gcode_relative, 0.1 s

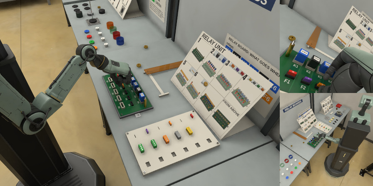R 21 522 51, 4 10 -99, 45 88 11, 7, tips 19 38 148, 21 75 150, 8 52 85, -13 48 78. Base. Camera 718 96 784, -56 43 -71, 61 79 -1

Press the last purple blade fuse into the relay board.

G91 G1 X11.9 Y-2.8 Z6.6 A-0.3 B0.0 C0.3 S4.6
M100 (thumb) 0.0 1.0 0.2
M100 (middle) 0.0 0.0 1.6
